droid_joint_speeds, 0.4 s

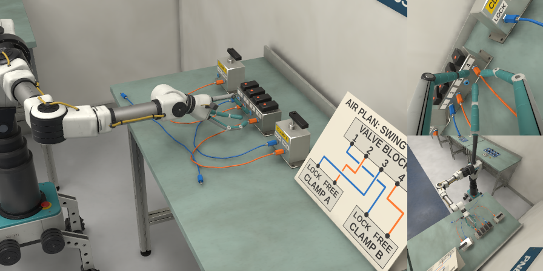R joints 115 85 -109 90 -98 22 10, 749 -519 941, 90 2 -44, -44 -1 -90, 27, tips 0 -20 199, 17 10 200, -18 10 200. Torso joints 217. Base. Camera 64 -1983 1947, 29 78 -56, 93 -36 -1

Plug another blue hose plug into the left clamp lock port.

[0.05, 0.08, 0.19, 0.00, 1.01, 0.82, -1.31, 0.84, 0.000, 0.000, 0.000, 0.000, 0.000, 0.000, 0.000, 0.000, 0.000, 0.000, 0.000, 0.000, 0.000]
